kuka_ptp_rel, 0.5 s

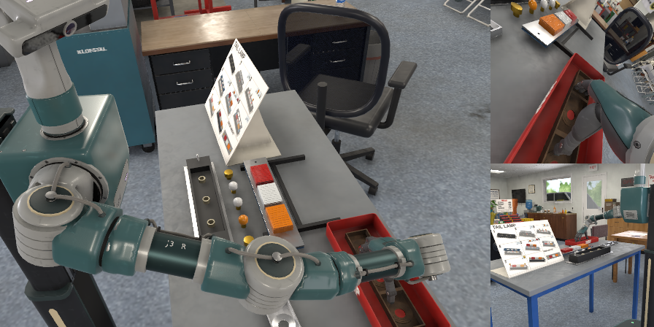R joints 73 11 -83 29 117 -74 -91, 656 -34 22, 0 0 -100, -17 99 0, 96, tips 15 -22 118, 21 115 119, 4 116 120, -12 116 116, -28 113 96. Torso joints 733. Base. Camera 363 -602 828, 0 79 -62, 100 -4 -5

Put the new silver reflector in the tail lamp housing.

PTP_REL {A1 3.94, A2 4.61, A3 -2.73, A4 9.36, A5 2.28, A6 0.13, A7 5.97}
